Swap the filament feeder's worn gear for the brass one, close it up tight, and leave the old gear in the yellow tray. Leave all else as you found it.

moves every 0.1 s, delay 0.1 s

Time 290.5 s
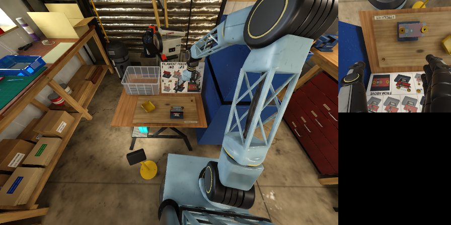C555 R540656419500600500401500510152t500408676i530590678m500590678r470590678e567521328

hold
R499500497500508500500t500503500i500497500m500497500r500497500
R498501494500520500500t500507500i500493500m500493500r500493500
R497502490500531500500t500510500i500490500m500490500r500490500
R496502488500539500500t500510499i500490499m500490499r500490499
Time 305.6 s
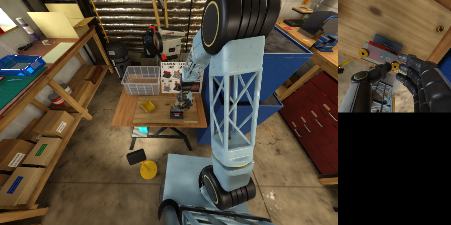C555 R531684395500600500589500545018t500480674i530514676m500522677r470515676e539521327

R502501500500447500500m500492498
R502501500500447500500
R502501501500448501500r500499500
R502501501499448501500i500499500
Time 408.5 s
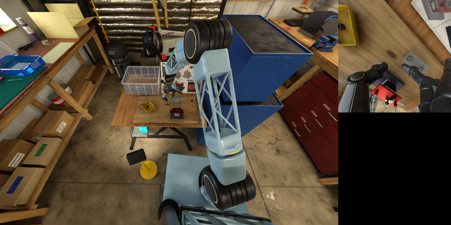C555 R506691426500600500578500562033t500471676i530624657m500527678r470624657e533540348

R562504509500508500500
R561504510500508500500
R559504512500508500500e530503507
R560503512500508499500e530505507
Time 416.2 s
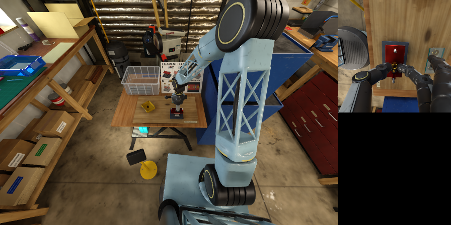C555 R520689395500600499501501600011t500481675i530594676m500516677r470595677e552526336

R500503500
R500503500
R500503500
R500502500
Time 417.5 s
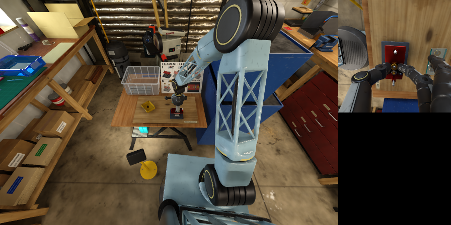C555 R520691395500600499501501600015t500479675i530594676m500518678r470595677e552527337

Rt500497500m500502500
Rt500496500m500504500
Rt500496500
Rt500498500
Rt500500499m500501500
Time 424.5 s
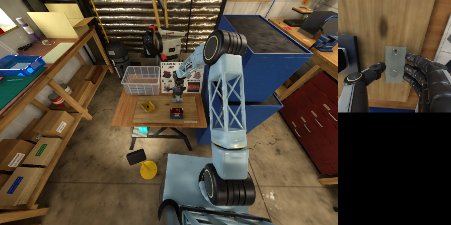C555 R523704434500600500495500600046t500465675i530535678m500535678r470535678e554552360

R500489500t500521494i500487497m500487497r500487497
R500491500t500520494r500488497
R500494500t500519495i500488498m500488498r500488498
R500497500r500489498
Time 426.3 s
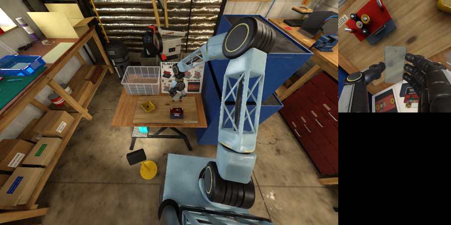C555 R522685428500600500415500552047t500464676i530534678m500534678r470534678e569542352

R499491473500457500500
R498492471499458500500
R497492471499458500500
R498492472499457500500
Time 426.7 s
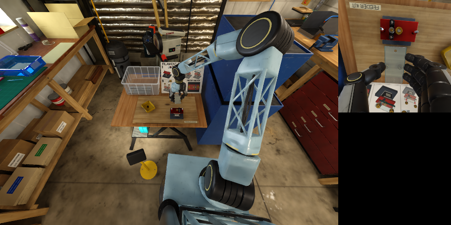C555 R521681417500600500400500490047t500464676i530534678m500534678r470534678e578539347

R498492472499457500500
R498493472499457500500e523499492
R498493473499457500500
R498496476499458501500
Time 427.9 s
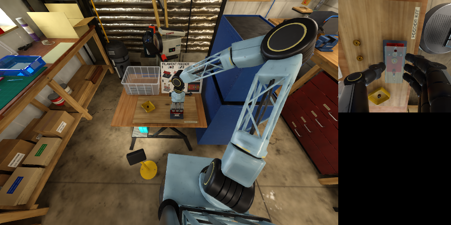C555 R520682395500600499499499400047t500464676i530534678m500534678r470534678e596542345

R501502500
R502504500
R502506500
R501506499
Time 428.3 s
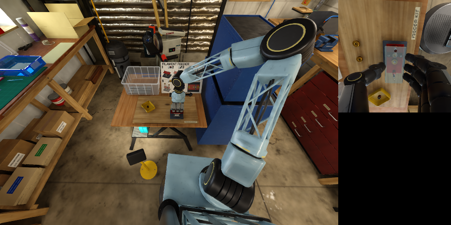C555 R520683395500600499498499400047t500464676i530534678m500534678r470534678e596543345

R500506500
R500506500e502505503
R501506500e502505503
R501505500e501503502
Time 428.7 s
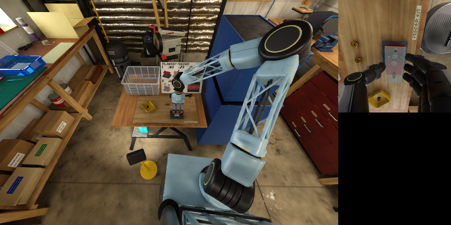C555 R520686395500600499498499400047t500464676i530534678m500534678r470534678e596544347

R500503500e500501502
R500503500
R501503500
R500502500
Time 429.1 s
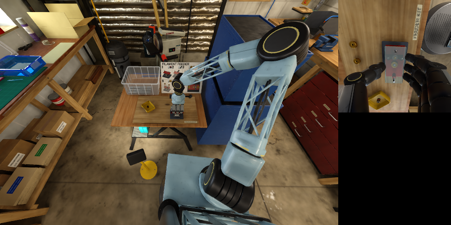C555 R520688395500600499498499400047t500464676i530534678m500534678r470534678e596546348

R500501500
R501501500
hold
hold
Rt500511498i500493499m500493499r500494499
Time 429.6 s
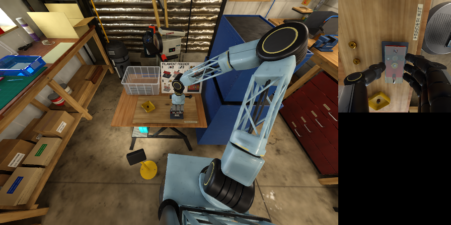C555 R520689395500600499498499400047t500464676i530534678m500534678r470534678e596546348

Rt500504500i500498500m500498500r500498500
Rt500499500i500501500m500501500r500501500
hold
Ri500501500m500501500r500501500
Rt500499500i500501500m500501500r500501500
Rt500497500i500503500m500503500r500503500
Rt500494500i500505500m500505500r500505500
Rr500504500
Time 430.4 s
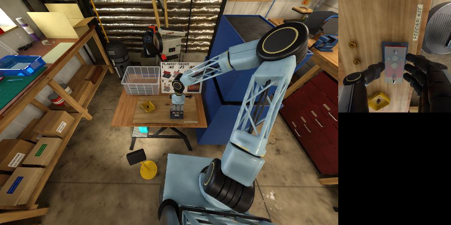C555 R521689395500600499498499400051t500462676i530536678m500536678r470536678e596546348

Rt500497500
hold
hold
R500492500
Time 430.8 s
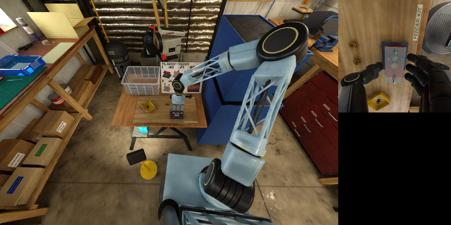C555 R521689395500600499498499400060t500457676i530541678m500541678r470541678e596546348

R499483501t500502500i500498500m500498500r500498500
R499471506501502500500t500505500i500494500m500494500r500495500
R498466515500504500500t500509500i500491500m500491500r500491500
R496477532500504500500t500511500i500494500m500494500r500490500
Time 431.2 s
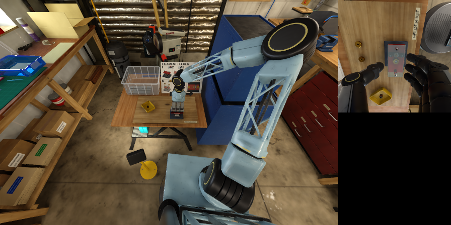C555 R520680397500600500496500400054t500460676i530537678m500537678r470538678e597542345

R494495548500504500500t500509498i500495499m500495499r500495499e495521521
R492508556499505500500t500501500i500498500m500498500r500499500e491531531
R491512556500505500500t500501500i500496500m500496500r500498500e487533532
R491517552501504500500t500508498i500496499m500496499r500496499
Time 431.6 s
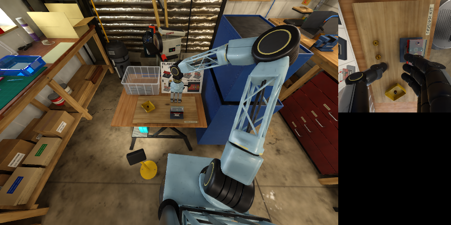C555 R517677417500600499489499401041t500468675i530532678m500532678r470531678e595549351

R492524545501504500500t500521493i500490497m500490497r500489497
R495532530501504500500t500499500i500499500m500499500r500500501
R498536515501504499500t500494502r500502501
R500534505t500490504
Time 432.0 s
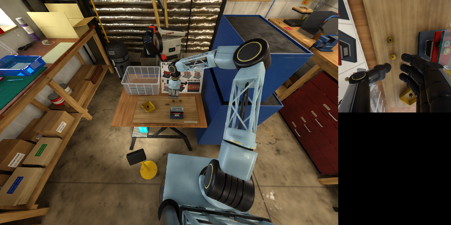C555 R514689433500600498483498401026t500477673i530526677m500526677r470526677e588563363

R500528502502502500500
R500518500
R500511499
hold
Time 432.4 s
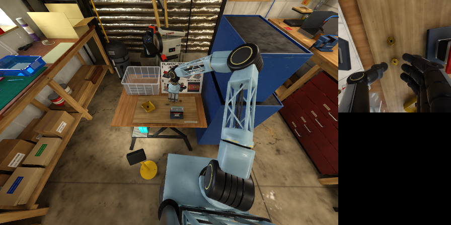C555 R514699434500600500481500402035t500470676i530528678m500528678r470528678e586569367

hold
hold
R500500500
R500501500
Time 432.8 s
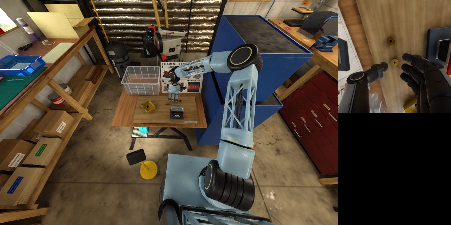C555 R514700434500600500481500402036t500469676i530528678m500528678r470528678e586569367

R500504500e502506502
R499507501
R499510501
R498511501
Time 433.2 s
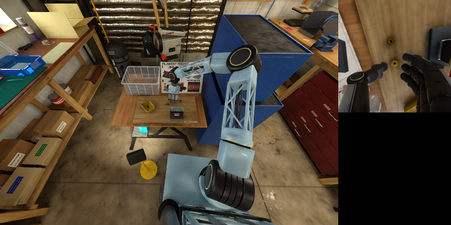C555 R514702434500600500481500402036t500469676i530528678m500528678r470528678e586571368

R499511500
R500509500
R501507500
R500505500
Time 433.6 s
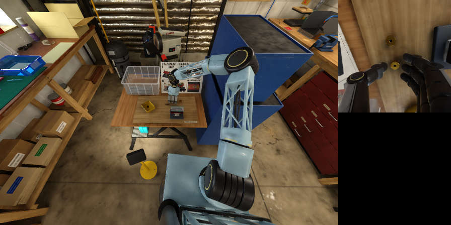C555 R514706435500600500481500402036t500469676i530528678m500528678r470528678e585573369

R500504500
Rt500502500i500499500m500499500r500499500
Rt500505500i500496500m500496500r500496500
R500501500t500505500
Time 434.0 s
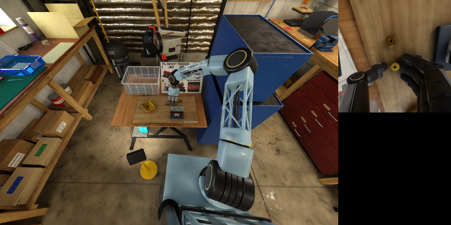C555 R514707435500600500481500402034t500470676i530528678m500528678r470528678e585574370

Rt500505500i500496500m500496500r500496500
R500501499t500505500i500496500m500496500r500496500
Rt500505499i500496500m500496500r500496500
Rt500504500i500496500m500496500r500496500
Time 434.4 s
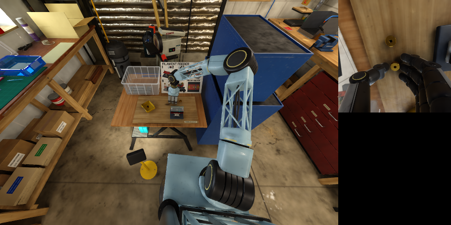C555 R514707435500600500481500402025t500475676i530523678m500523678r470523678e585574370

Rt500503499i500499500m500499500r500499500
Rt500505499m500499500
Rm500499499
Ri500499499m500497499r500499499
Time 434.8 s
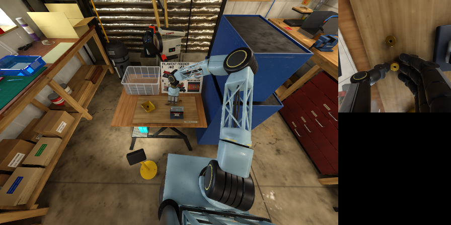C555 R514707435500600500481500402021t500477676i530521678m500522678r470521678e585574370

Rt500504499
Rm500496499r500499500
Ri500499500
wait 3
R500499500
R500497500
R500494500
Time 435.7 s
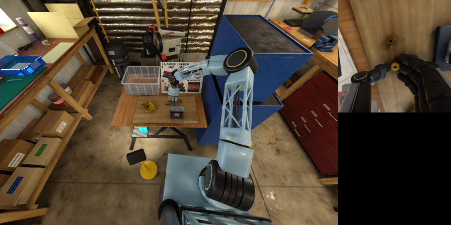C555 R514707435500600500481500402021t500478676i530519677m500522678r470520677e585574369

R500491500
R500490500
R501490500
R501491500
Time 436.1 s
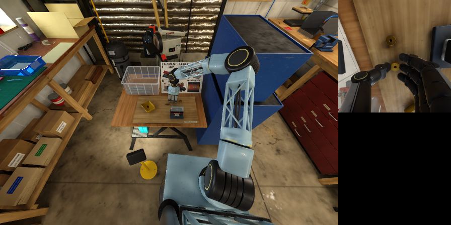C555 R514704435500600500481500402021t500479676i530519677m500523678r470520677e585572369

R500492500
R499495500
hold
R500499500
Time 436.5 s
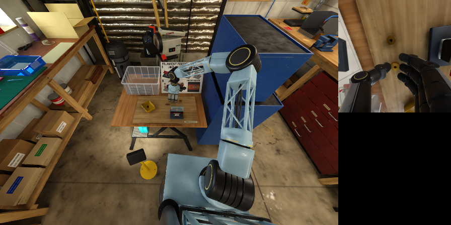C555 R514701435500600500481500402021t500479676i530519677m500523678r470520677e585570368

hold
R500498499
R500490498500498500500
R499478495500495500500
R498465485500491500500e510479486
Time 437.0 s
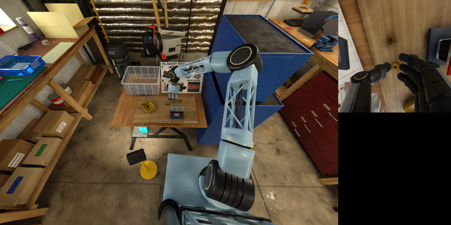C555 R514698434500600500483500401021t500479676i530519677m500523678r470519677e586569367

R497458472500487500500
R496461458499486500500
R493468449499486500500
R492474445499487500500e510469474
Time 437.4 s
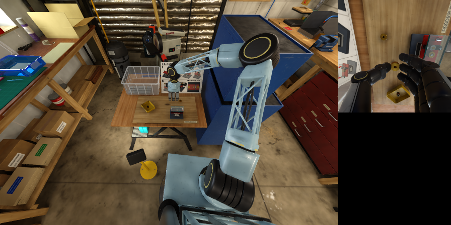C555 R512682420500600500501500400021t500479675i530519677m500523678r470519677e590557359

R494478445499487500500e510473475
R495490452499487500500e507482483
R496502463499488500500
R498509480498493500500
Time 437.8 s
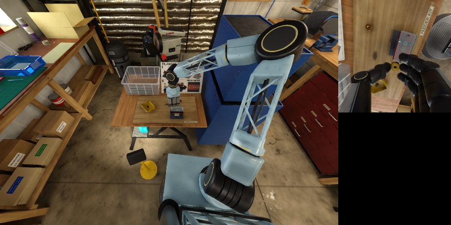C555 R509675399500600501521501402021t500479675i530519677m500523678r470519677e593545349

R499510493
hold
R500502500
Rm500495498r500499500
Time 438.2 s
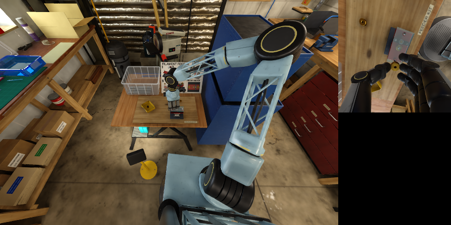C555 R509679395500600499525499403021t500479675i530519677m500523678r470519677e594545349

hold
Rt500504499i500499500m500494498
R500501500t500506498i500498500m500493498r500498499
R500503500t500507498
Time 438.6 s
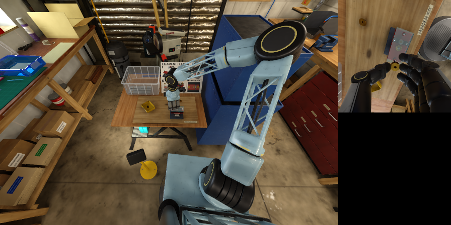C555 R509679396500600499524499403020t500479676i530519677m500522678r470519677e594546349

R500504500
R501504500i500499500m500492498r500499500
R500505500m500491498r500499500
R500505500i500499500
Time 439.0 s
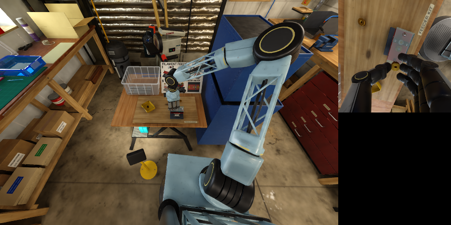C555 R509680396500600499524499403020t500480675i530517677m500523678r470517677e593546350

R500504500r500499500
R500503500
R500503500t500504499m500493498
R500502500i500501500r500501500
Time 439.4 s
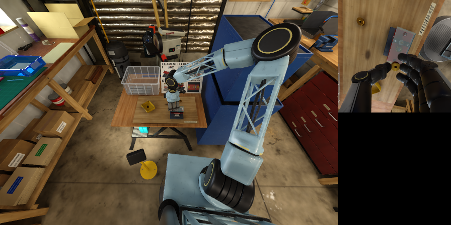C555 R509682396500600499524499403020t500480675i530516677m500523679r470516677e593547351

R500502500t500503499
R500502500t500503499
Rr500501501
R500501500501503500500m500492497
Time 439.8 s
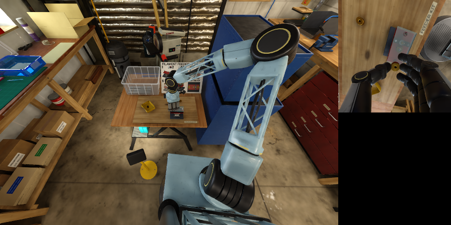C555 R509683396500600499524499403020t500480676i530517677m500523679r470517677e593548351

R500501499501518500500
R500500499500535500500
R500500499500545500500e482485493
R500500500500547500500t500505498m500493498r500499499
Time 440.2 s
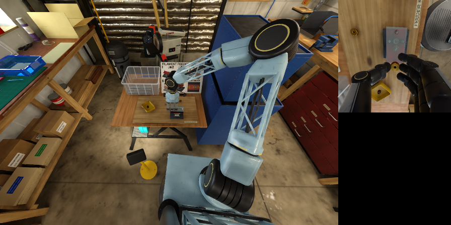C555 R509683396500600500490500401020t500479676i530517677m500522678r470518678e589544350

R501500500500547500500t500506498
R501500500500547500500i500499500
R501500499500547500500t500507498m500492498r500499500
R500499499500548500500
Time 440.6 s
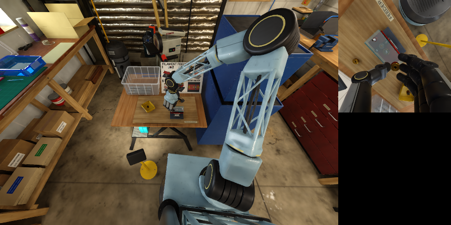C555 R510684396500600500434500425020t500479676i530517677m500522678r470517677e580537346

R500500499500549500500
R499500500500549500500t500506498m500492498e478489492
R499499500500549500500t500505498m500493498
R500500500500549500500t500504499i500501500r500501500
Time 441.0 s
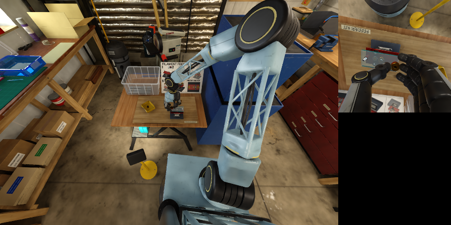C555 R510684395500600500401500488020t500479676i530516677m500522678r470516677e570531342

R500500500500549499500m500494498
R500500501500550500500t500503499
R500500501500551500500m500493498
R500500500500551500500t500504498
